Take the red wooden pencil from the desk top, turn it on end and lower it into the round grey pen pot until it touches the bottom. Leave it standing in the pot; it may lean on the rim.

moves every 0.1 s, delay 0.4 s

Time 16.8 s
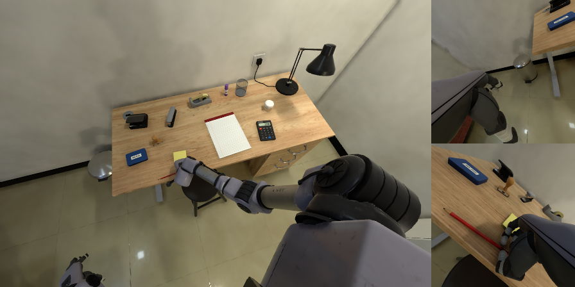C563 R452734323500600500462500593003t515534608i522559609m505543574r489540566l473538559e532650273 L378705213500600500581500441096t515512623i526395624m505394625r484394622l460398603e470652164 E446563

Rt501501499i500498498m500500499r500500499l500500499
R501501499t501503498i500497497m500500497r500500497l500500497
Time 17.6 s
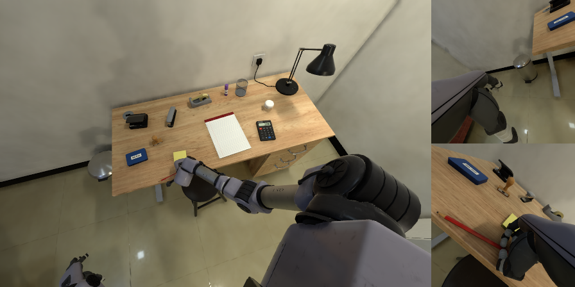C563 R452734323500600500462500593000t516536607i521553608m505544572r489540564l473538557e532650273 L378705213500600500581500441096t515512623i526395624m505394625r484394622l460398603e470652164 E446563

hold
Rm500501497l500501499
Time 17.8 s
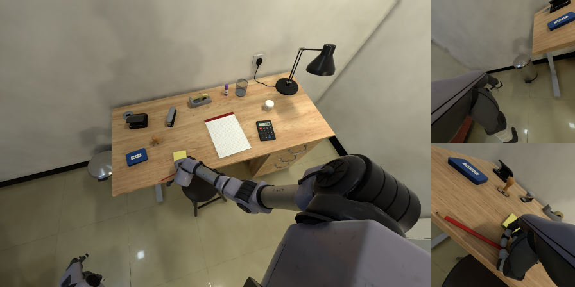C563 R452734323500600500462500593000t515536607i521553609m505544570r489540562l473538556e531650273 L378705213500600500581500441096t515512623i526395624m505394625r484394622l460398603e470652164 E446563

Rr500501499l500501499
hold
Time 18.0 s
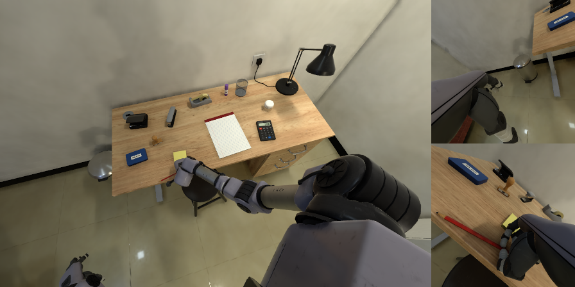C563 R452734323500600500462500593000t515536608i521553609m505544568r489540560l473538555e531650273 L378705213500600500581500441096t515512623i526395624m505394625r484394622l460398603e470652164 E446563

R500500500
R500497500
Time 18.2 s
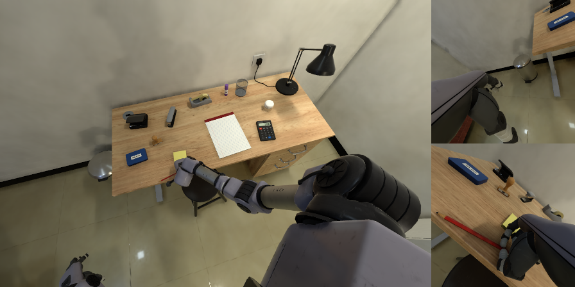C563 R452734323500600500462500593000t515536608i521553609m505544566r488541558l473538553e531650273 L378705213500600500581500441096t515512623i526395624m505394625r484394622l460398603e470652164 E446563

R500493500
R500491500
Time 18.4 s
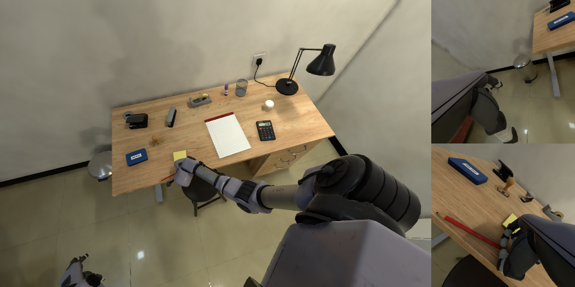C563 R452734323500600500462500593000t515536608i521553609m505545564r488541558l472539553e531650273 L378705213500600500581500441096t515512623i526395624m505394625r484394622l460398603e470652164 E446563

R500490500t501503499i500496498
R499490501
